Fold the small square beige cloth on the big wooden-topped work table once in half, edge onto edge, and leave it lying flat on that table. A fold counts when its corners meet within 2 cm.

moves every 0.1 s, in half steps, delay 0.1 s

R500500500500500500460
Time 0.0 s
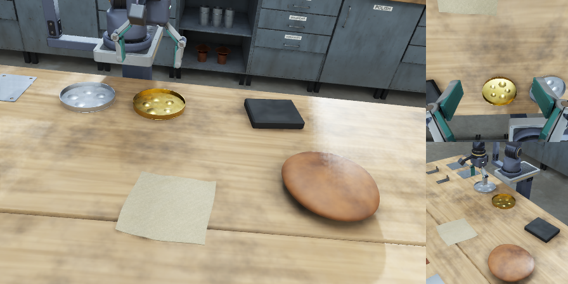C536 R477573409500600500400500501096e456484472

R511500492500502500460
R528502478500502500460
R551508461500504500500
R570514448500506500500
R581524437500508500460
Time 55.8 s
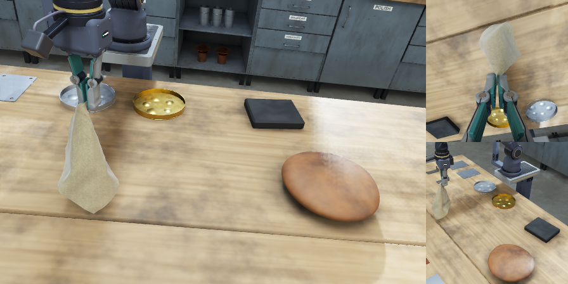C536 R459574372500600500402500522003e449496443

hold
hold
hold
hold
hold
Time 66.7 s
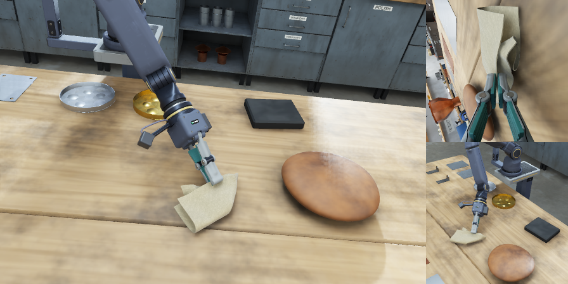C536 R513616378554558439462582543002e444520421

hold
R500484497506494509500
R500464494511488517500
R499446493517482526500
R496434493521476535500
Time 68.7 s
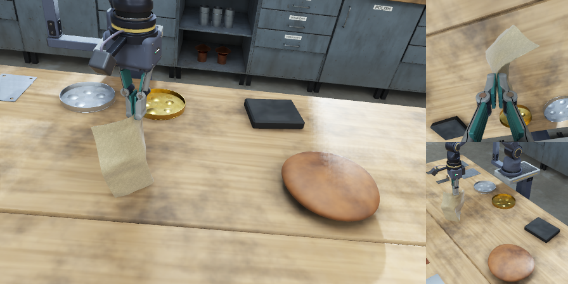C536 R476580376500600500403500523002e453497442

hold
hold
hold
hold
hold
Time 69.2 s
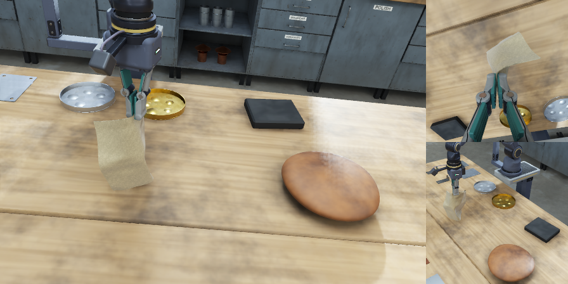C536 R476580376500600500403500523002e453497442

hold
hold
hold
hold
hold
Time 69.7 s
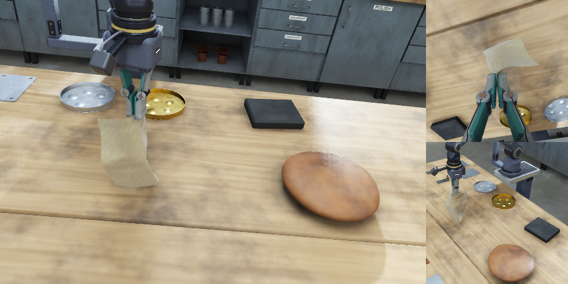C536 R476580376500600500403500523002e453497442

hold
hold
hold
hold
hold
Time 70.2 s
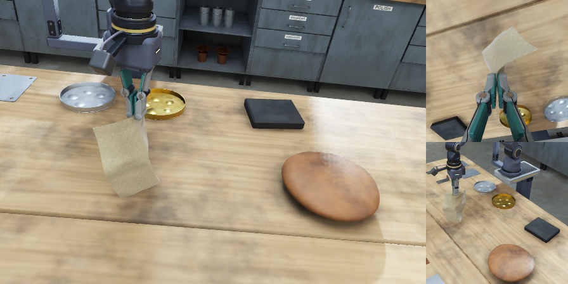C536 R476580376500600500403500523002e453497442

hold
hold
hold
hold
hold
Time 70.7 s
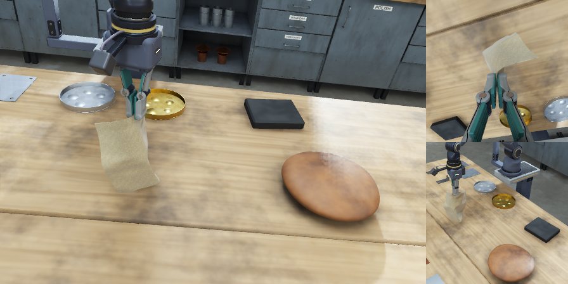C536 R476580376500600500403500523002e453497442

hold
hold
hold
hold
hold
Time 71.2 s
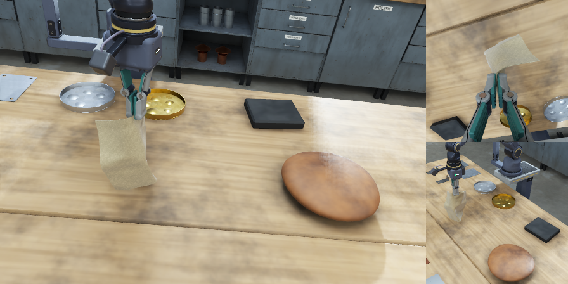C536 R476580376500600500403500523002e453497442

hold
hold
hold
hold
hold
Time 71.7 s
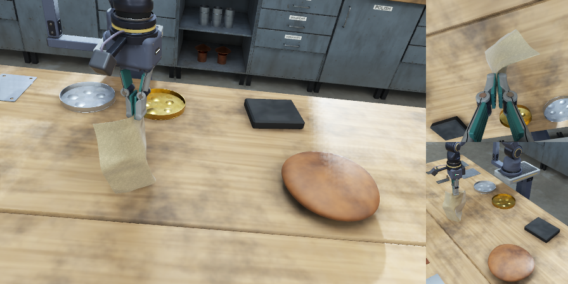C536 R476580376500600500403500523002e453497442

hold
hold
hold
hold
hold
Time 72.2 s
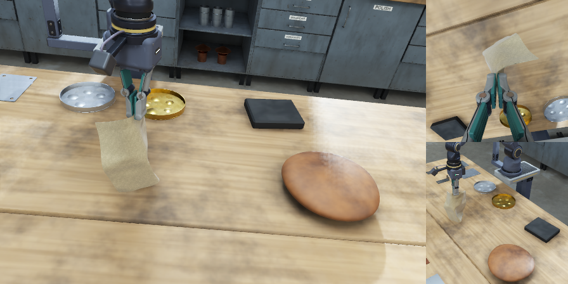C536 R476580376500600500403500523002e453497442

hold
hold
hold
hold
hold
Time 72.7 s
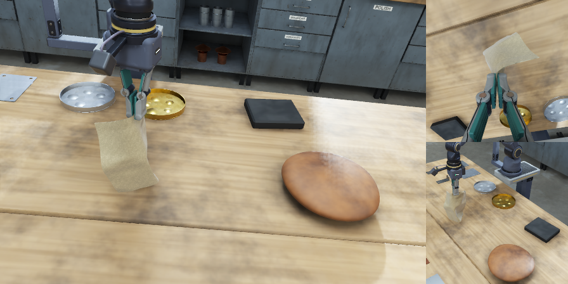C536 R476580376500600500403500523002e453497442

hold
hold
hold
hold
hold
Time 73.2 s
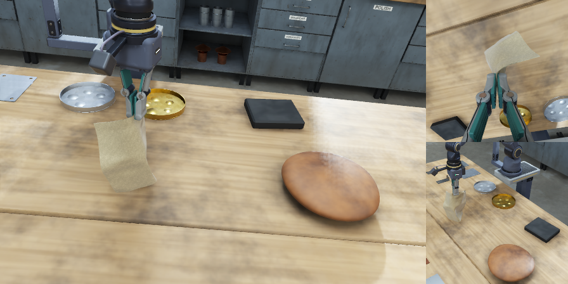C536 R476580376500600500403500523002e453497442

hold
hold
hold
hold
R499500501501498501500
R486504503503498508500
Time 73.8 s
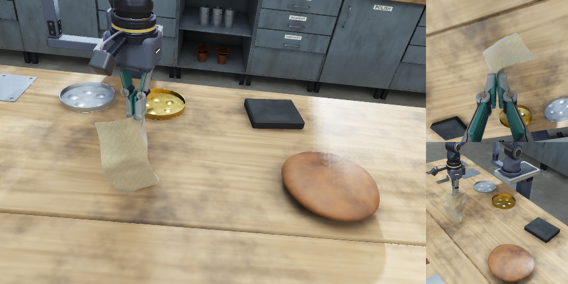C536 R476580376500600500403500523002e453497442

R476508507504498518500
R480512508507498527500
R491516506507500533500
R511518500507500533500
R528520497507500530500
